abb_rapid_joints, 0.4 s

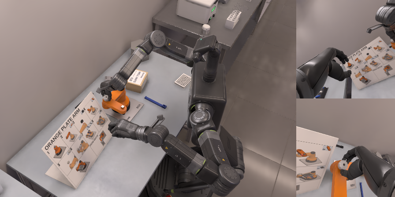R joints 123 -8 -124 73 98 -83 118, 536 18 212, 0 0 -100, 69 -73 0, 24, tips 13 23 124, 24 64 125, 5 61 125, -10 43 56, -22 42 50. L joints 70 109 -45 128 95 -35 16, 399 369 373, 51 -14 -85, -82 22 -53, 30, tips 15 -24 124, 24 -69 126, 6 -69 125, -10 -40 66, -22 -40 59. Torso joints 279. Base. Camera 221 1129 1423, 5 -69 -73, -99 -14 7
T_ROB_R: MoveAbsJ [122.9,-7.8,-124.5,73.2,98.0,-83.2,118.5], vmax, fine, tool0;
T_ROB_R: g_MoveTo 24.3;
T_ROB_R: Set_thumb [12.6,23.0,124.3];
T_ROB_R: Set_index [23.8,64.1,125.4];
T_ROB_R: Set_middle [5.3,60.5,125.0];
T_ROB_R: Set_ring [-10.0,43.4,55.6];
T_ROB_R: Set_little [-22.1,41.6,50.4];
T_ROB_L: MoveAbsJ [70.0,109.0,-44.8,128.4,94.8,-35.4,16.4], vmax, fine, tool0;
T_ROB_L: g_MoveTo 29.8;
T_ROB_L: Set_thumb [15.4,-24.4,124.1];
T_ROB_L: Set_index [23.7,-69.3,125.5];
T_ROB_L: Set_middle [6.2,-69.3,125.1];
T_ROB_L: Set_ring [-9.5,-40.4,66.0];
T_ROB_L: Set_little [-21.8,-39.5,59.4];
Set_torso [278.8];
Set_base [0.0,0.0,0.0];

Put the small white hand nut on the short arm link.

T_ROB_R: MoveAbsJ [115.0,-11.5,-117.7,59.0,97.4,-99.4,129.0], vmax, fine, tool0;
T_ROB_R: g_MoveTo 9.0;
T_ROB_R: Set_thumb [20.9,49.1,116.5];
T_ROB_R: Set_index [21.5,47.3,119.3];
T_ROB_R: Set_middle [5.5,49.0,119.9];
T_ROB_R: Set_ring [-10.2,43.6,55.5];
T_ROB_R: Set_little [-21.6,41.6,50.8];
T_ROB_L: MoveAbsJ [70.0,108.9,-44.6,128.2,95.1,-35.7,16.2], vmax, fine, tool0;
T_ROB_L: Set_thumb [15.4,-24.2,124.8];
T_ROB_L: Set_index [24.3,-69.3,125.6];
T_ROB_L: Set_middle [6.1,-69.1,125.0];
T_ROB_L: Set_ring [-9.5,-40.4,66.1];
T_ROB_L: Set_little [-21.6,-39.5,59.5];
Set_torso [277.4];
Set_base [0.1,0.1,0.0];
